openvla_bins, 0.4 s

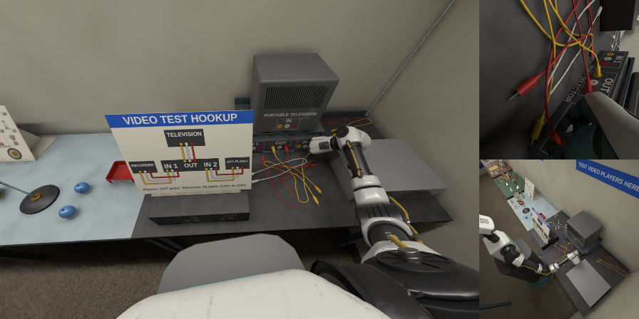R 375 -59 817, 15 -12 98, -97 20 17, 0, tips 18 36 123, 16 58 126, 7 45 63, -10 43 55, -22 42 51. Base. Head -9 52. Camera 661, 0 -60 -80

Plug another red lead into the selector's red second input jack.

127 128 128 128 128 128 0 128 128 128 128 128 128 128 128 128 128 128 128 128 128 128 128 128 128 128 128
